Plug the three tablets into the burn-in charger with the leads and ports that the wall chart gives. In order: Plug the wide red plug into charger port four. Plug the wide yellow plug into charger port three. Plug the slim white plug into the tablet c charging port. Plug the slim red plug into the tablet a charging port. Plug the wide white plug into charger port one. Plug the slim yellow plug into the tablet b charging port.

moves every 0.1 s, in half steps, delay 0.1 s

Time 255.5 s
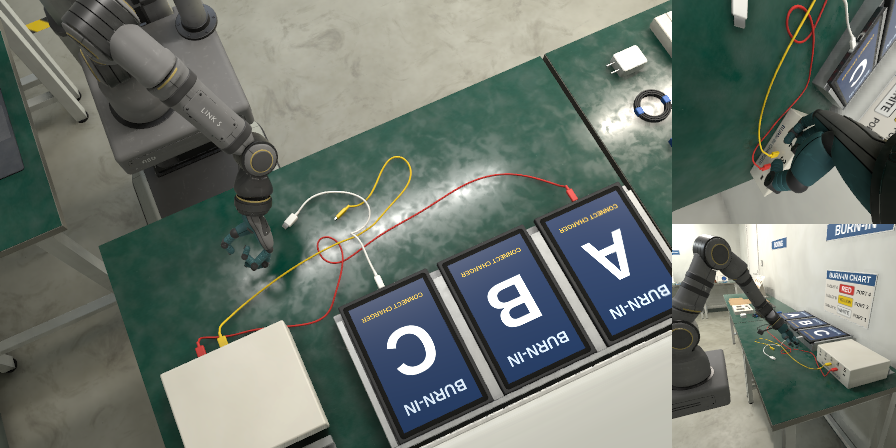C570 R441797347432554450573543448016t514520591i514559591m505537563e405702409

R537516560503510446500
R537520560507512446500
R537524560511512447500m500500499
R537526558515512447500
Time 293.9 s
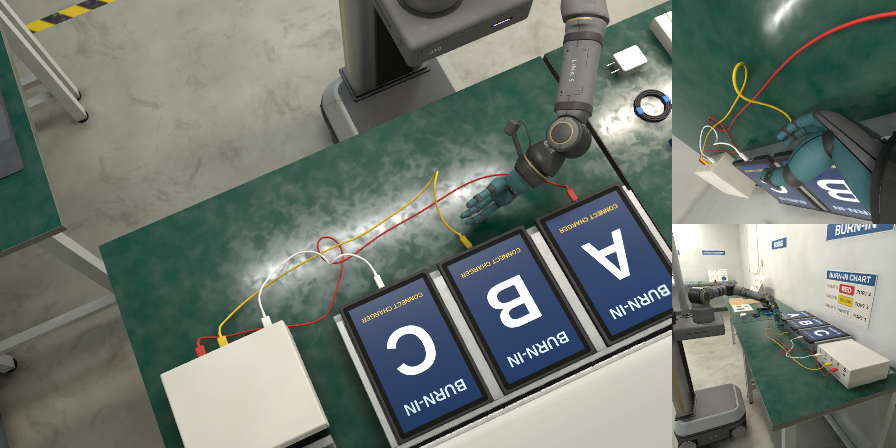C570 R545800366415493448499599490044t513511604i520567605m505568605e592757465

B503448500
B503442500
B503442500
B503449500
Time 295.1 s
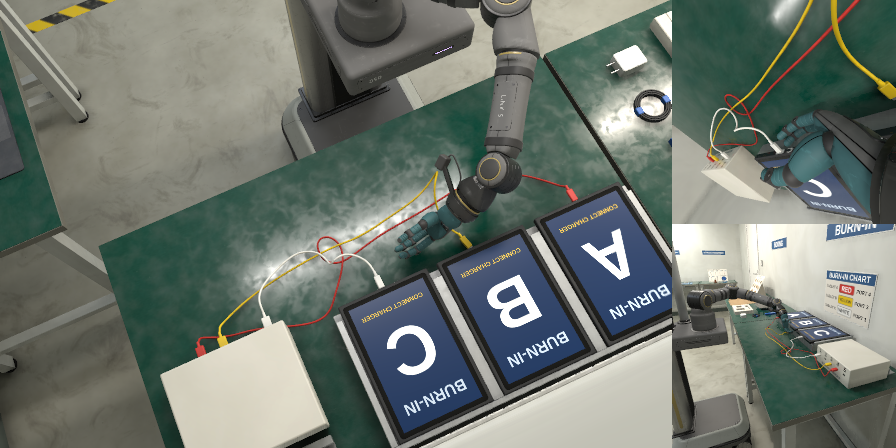C570 R515801352415494449499599490044t513511604i520567605m505568605e563757451

Rt500494501i498508501m499488494
Rt500486501i496515501m499477483
Rt500481499i495518499m500473467
Rt500484498i495514497m501480467
Ri496507498m501490474
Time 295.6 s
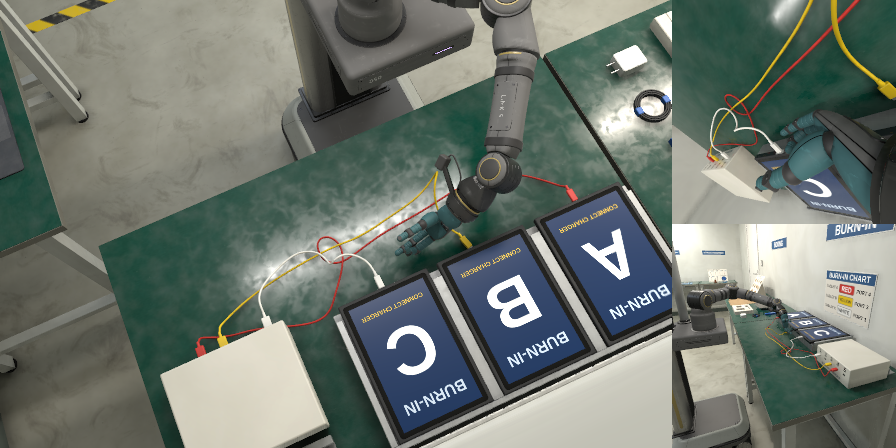C570 R515801352415494449499599490054t513496605i516584606m504542582e563757451

hold
Rm500499494
hold
R504498500504498492500t500505501i500495501
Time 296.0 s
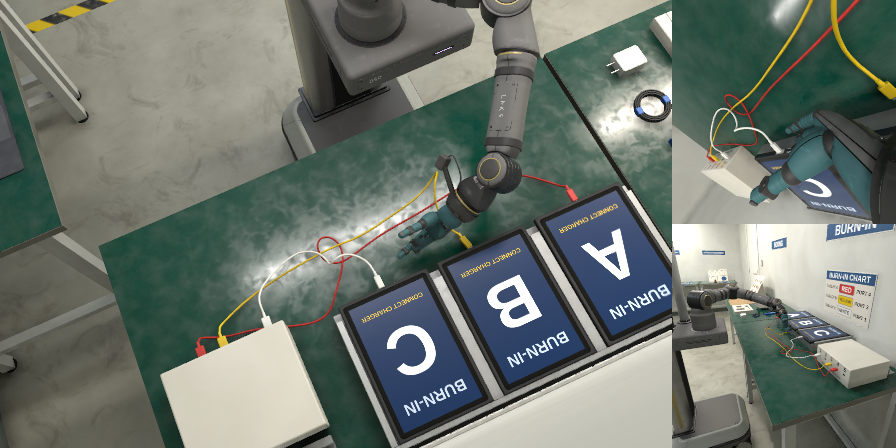C570 R515801352415494449499599490060t513490603i513588604m505536563e563757451

R512496503513496481500t500509499i500490497
R520492503522492467500t500512495i500485490
R524490505526490459500t500513488i500486486
R526488505528488455500t500512487i500489489
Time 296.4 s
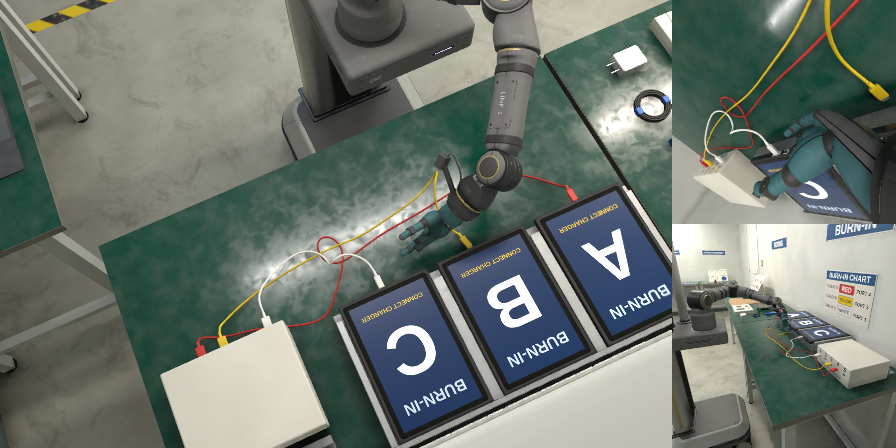C570 R517800352416505447508600496042t513501602i513574599m505536563e562748450

R528488505531488454500t500511491i500490495
R530490504531490454500t501511495i501490499e451412471
R532492504531490454500t501510498i501495500e448422469
R534494504531490454500t501505499i501495500e446434467
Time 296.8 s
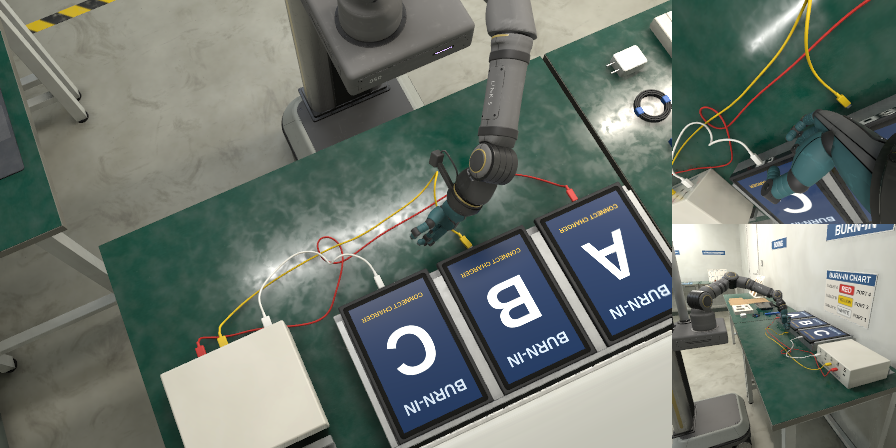C570 R522800353423532445531594512022t514514591i514562591m505536563e555734446

R536494504531488454500i500496500e444442465
R536496504531488452500e444452463
R538498502531488452500t500501500i500498500
R538502504531488452500t500503500
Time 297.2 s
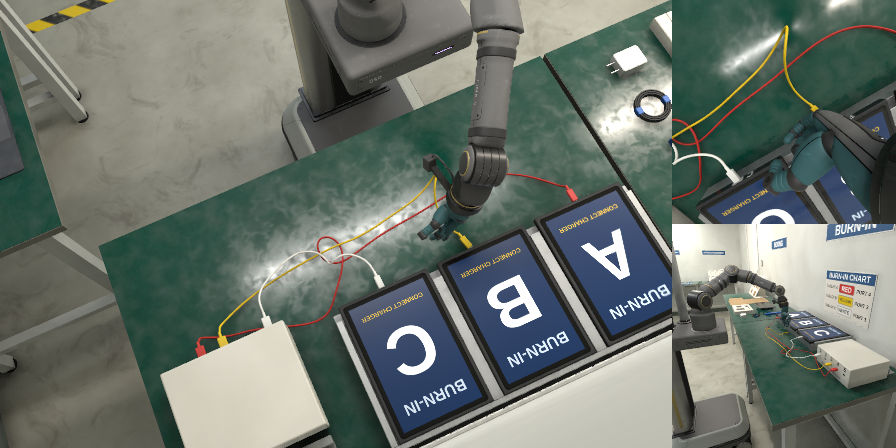C570 R528800354437557448551582528016t514518590i514557591m505536563e547726441

R538506502531488454500t499501500i500498500
R538510504531488454500t500503499i501496498m500500498
R536514502531490454500t500501500i500499500m500501500
R536518502531490452500t501502500i500501500
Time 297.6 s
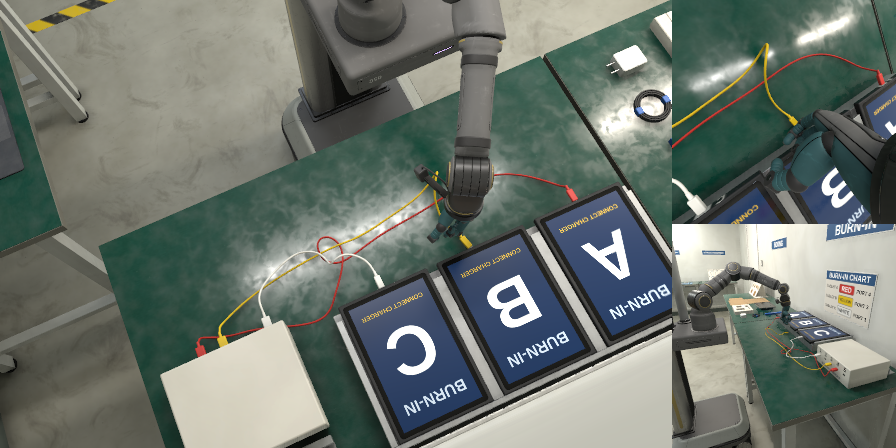C570 R534802354455578455565562543013t514521590i515555591m505536562e540724434

R534522502531490452500t500501501m500500501
R532526502531488452500
R530528502531488454500
R526532501529488453500
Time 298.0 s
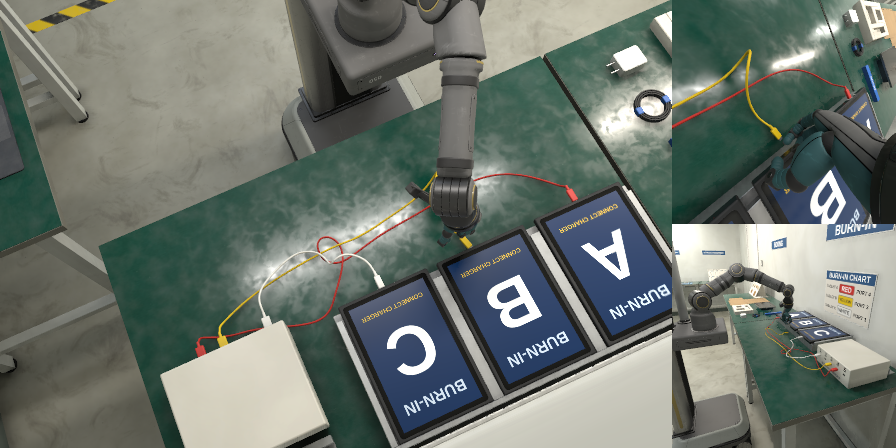C570 R540806355478592467575537555012t514522591i514557591m505537562e532728426

R522536501531490454500
R518544501526490455500
R514554501524492463500e460576454
R510550501515494473500
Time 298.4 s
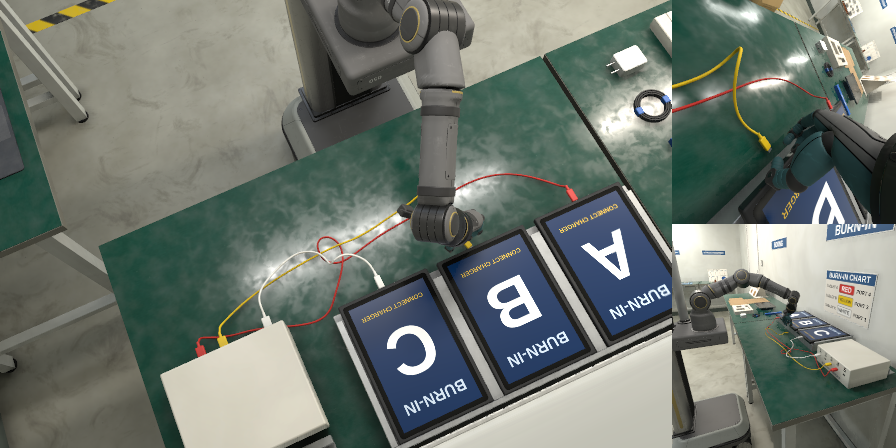C570 R544811356502598481577511563012t514522591i514557591m505536562e525737418

hold
R502518500
R502506500502500496500t500499500
R500502500
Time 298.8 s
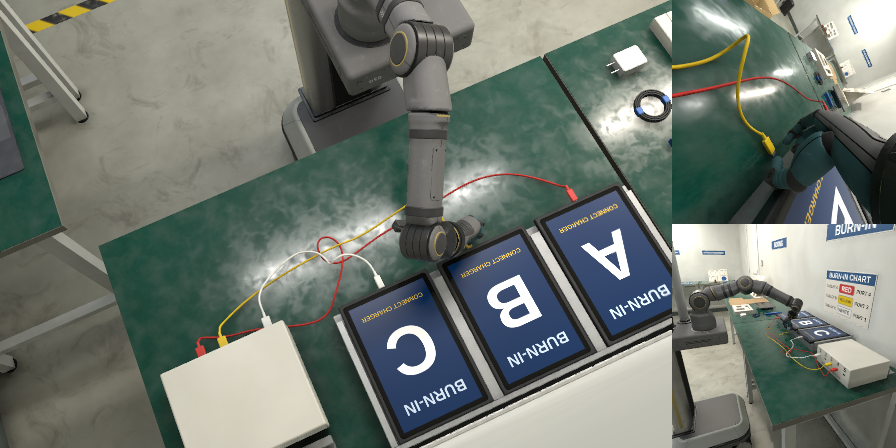C570 R546817356511598486577501564012t514522591i514557591m505536562e523742416

hold
hold
R500508508t499500500
R501518522
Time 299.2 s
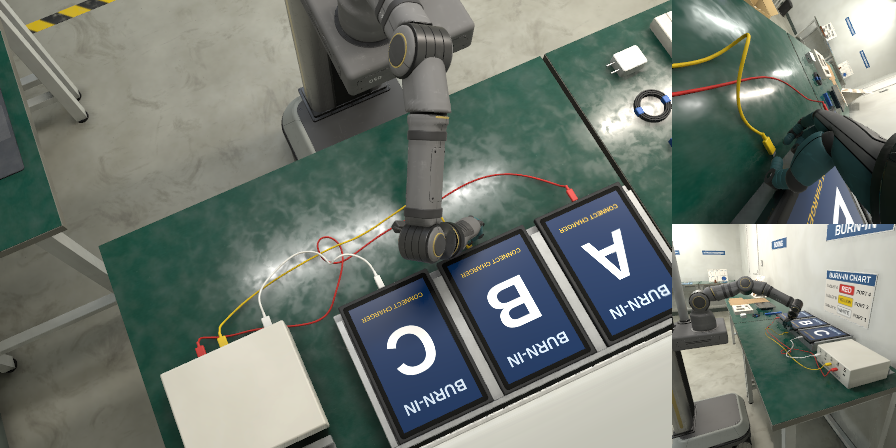C570 R546817356511598487577500564013t515521591i514557591m505536562e523742416

R503528526
R503532522
R501532512
R500528506500498502500
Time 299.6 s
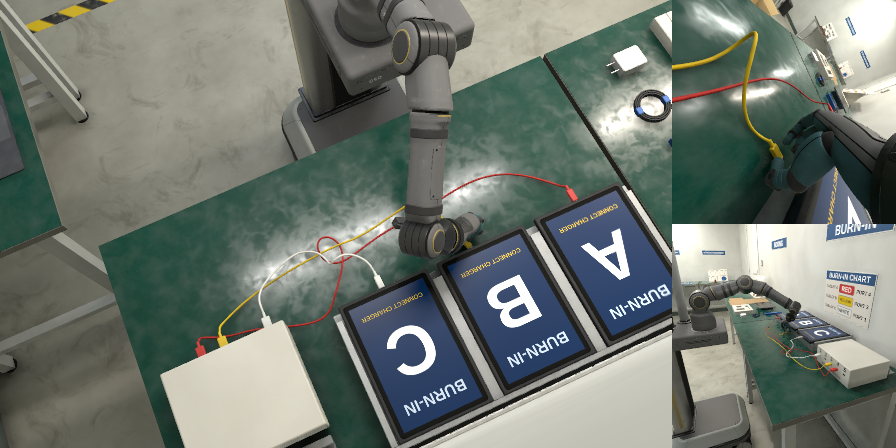C570 R546821359511598487577500564013t514522591i514557591m505536562e524741417

R498520502
R498514502
R500508500500500500500
hold
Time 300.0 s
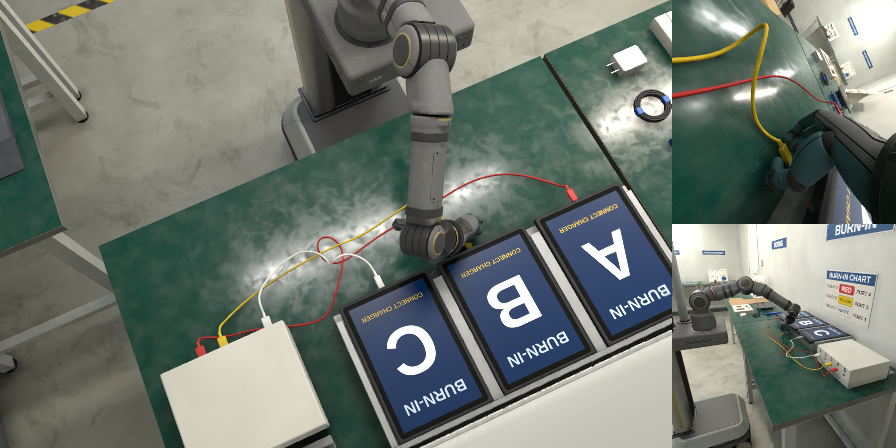C570 R546824360511599487576501565012t514522591i514557591m505536562e525743416

hold
hold
Rt501505500i500496501
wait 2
Ri500496501
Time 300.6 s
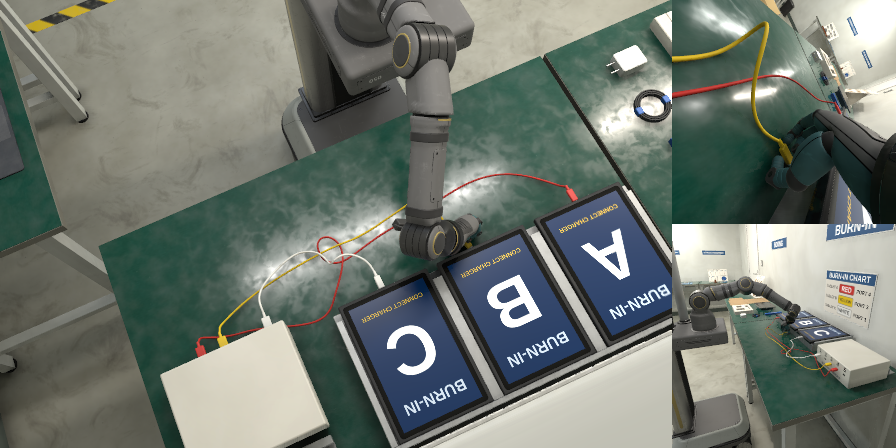C570 R546824360511598487576500565007t515525591i515554591m505536562e525743416

Ri501495500
Rt500501500
Rt500502500i501495500
Rt500503500i500498501
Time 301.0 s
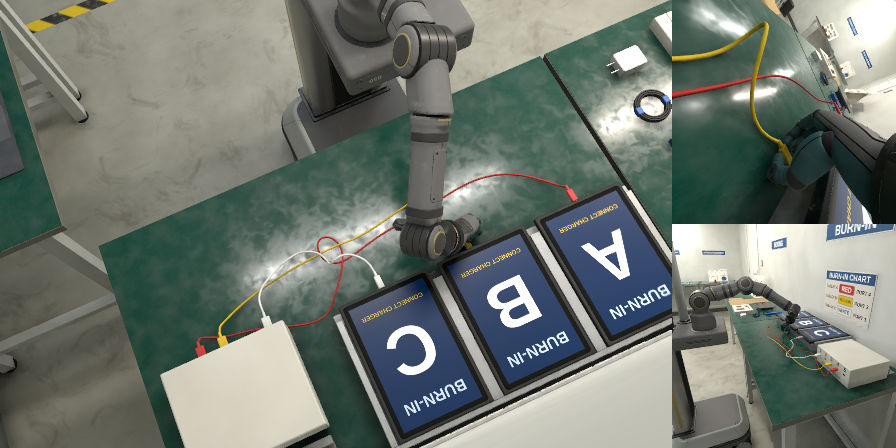C570 R546824360511598487576500565004t515527590i515550591m505536562e525743416

Rt500500499i500499500
R498498502t500502498i500497498m500500498
R496490504t500503498i500496498m500500497
R496482506t501505498i501495498
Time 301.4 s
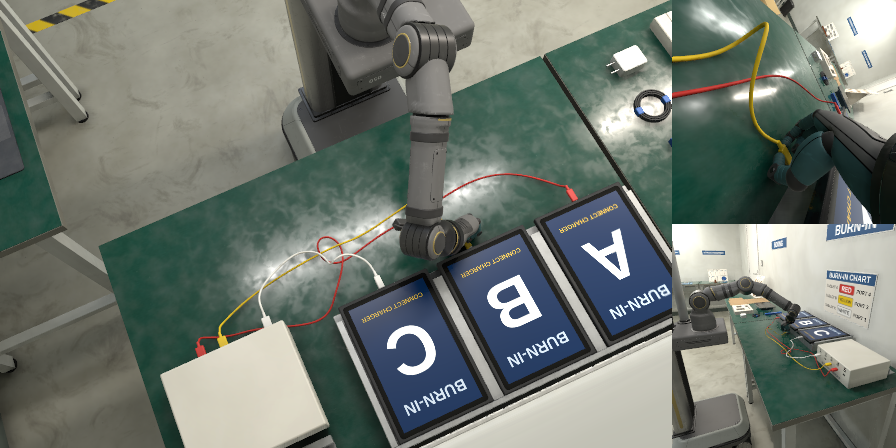C570 R546824360511599487576500565003t515527590i515549591m505536561e525742416

R496474508m500500497
R493468512t500503499i500497499m500500497
R493462514t500502500i500499500
R491454518m500500498
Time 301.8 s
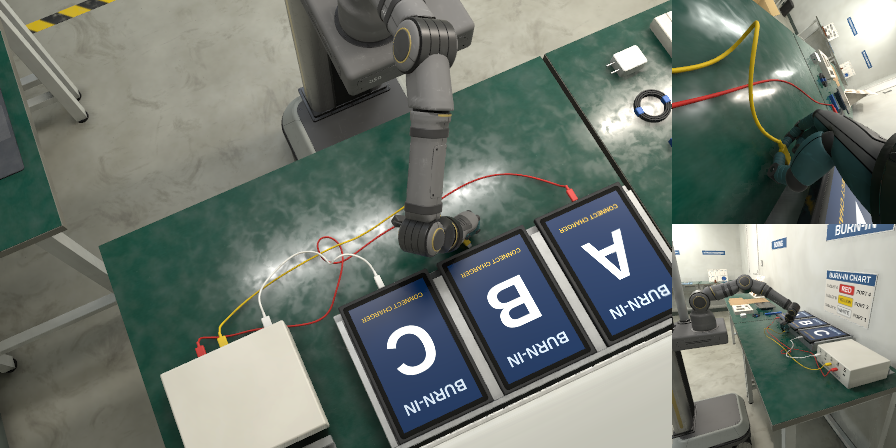C570 R545820361511598486576501565002t515527590i515548591m505537558e525738418

R491448520e509458521
R491454518i500498499
hold
hold
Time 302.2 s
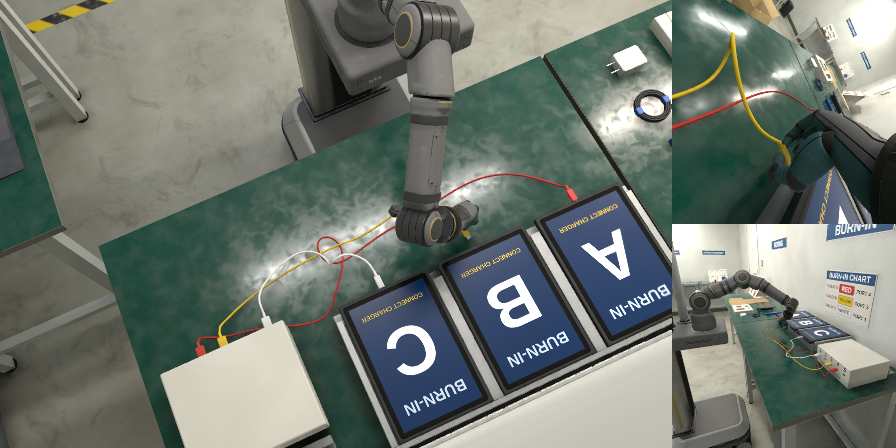C570 R544814364511598486576501565003t515527591i515549592m505537556e526732421

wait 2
R500498500
hold
R502496502496506494500t501505498i501495498
R504494502491516483500t501508496i502493496
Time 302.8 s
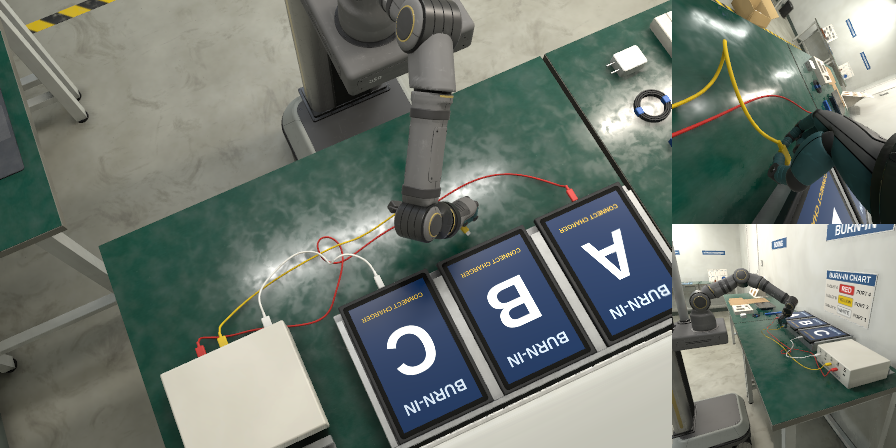C570 R544812364511599487576501565003t515527591i515549592m505537556e526732421

R512494505485526475500i502492496m500501498
R518498507482532471500t501509496i502491495
R524504507481536473500m500500498
R526514505481538475500i500492496m500500498
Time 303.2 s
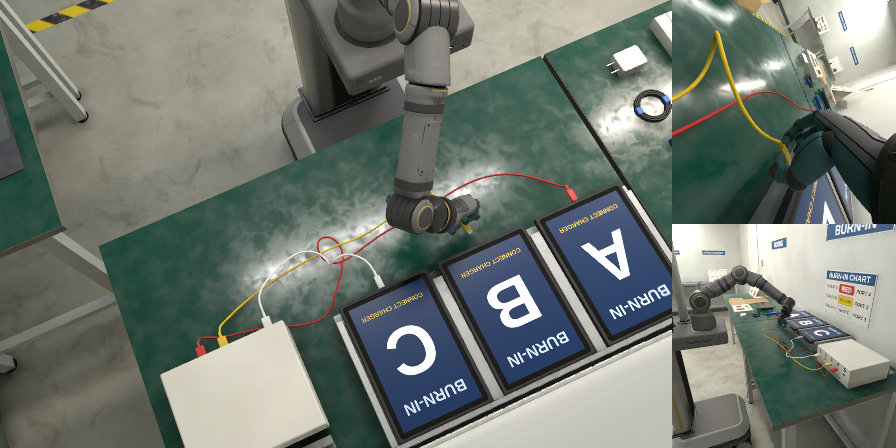C570 R546812364520595478583495555001t515528590i518547591m505537555e524726424

R522516501487532481500
R514512501
hold
R502502500498504498500
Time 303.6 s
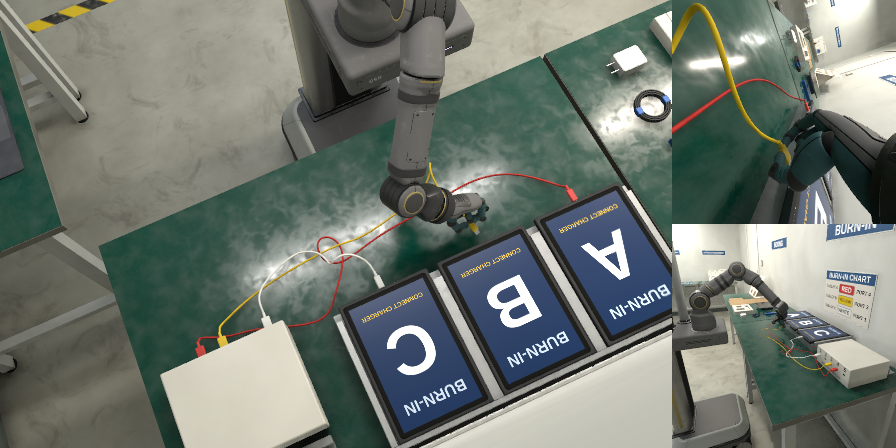C570 R549814365525592468590490542001t514528590i516547591m505537553e524723425

hold
hold
R500500498
R501500488498502492500
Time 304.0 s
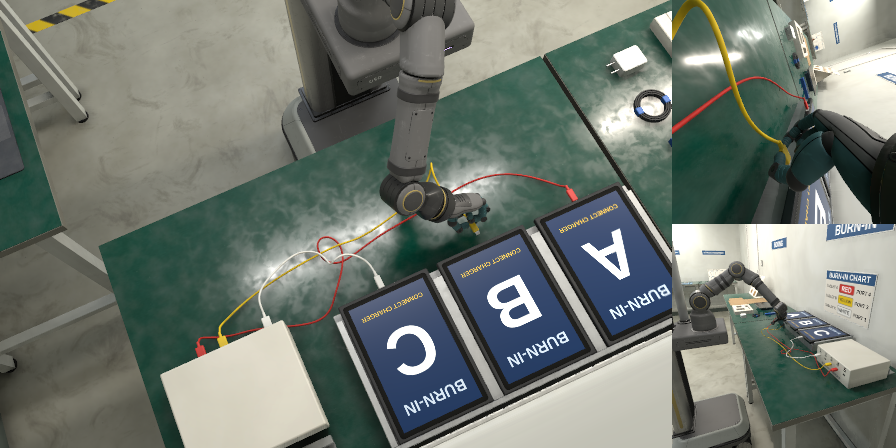C570 R550814365525591467591490541001t514528590i516547591m505537553e523723425

R503502478497502484500
R503502474497502484500
R505502476
R505500482498500494500
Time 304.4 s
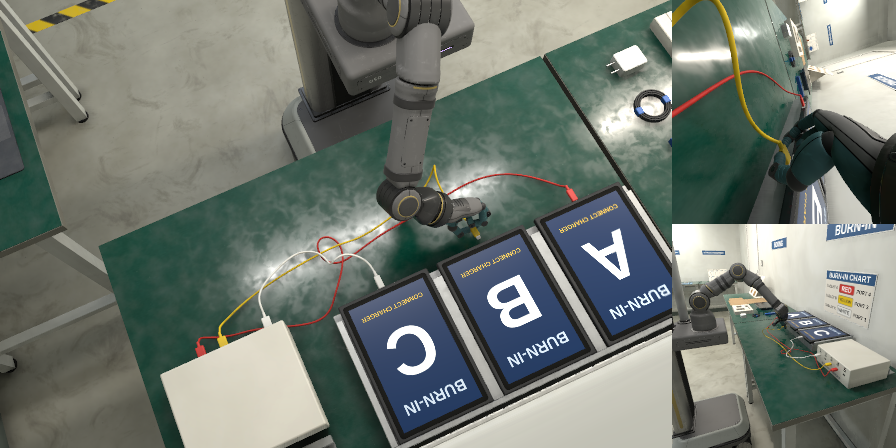C570 R550814361530589466590485541001t514528590i516547591m505537553e522725423

hold
hold
hold
hold
R500498498
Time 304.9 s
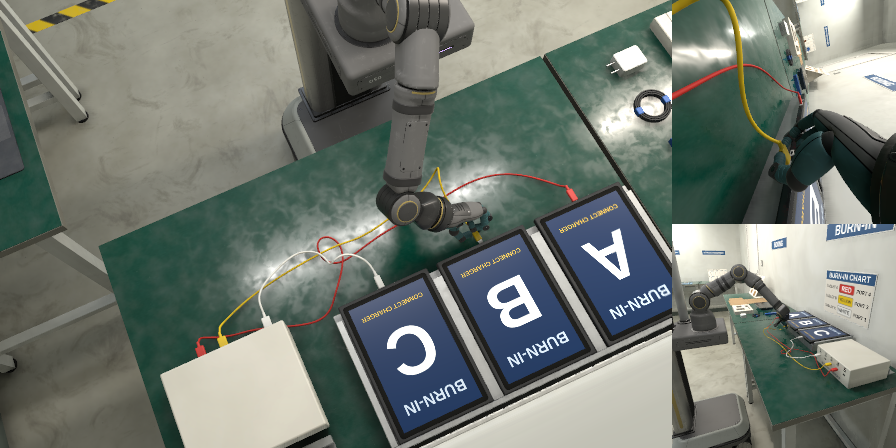C570 R551814360532588466590484541001t514528590i516547591m505537553e522726422

R500500496
R502500492
R503500490
hold
R502498492t502510496i502490494
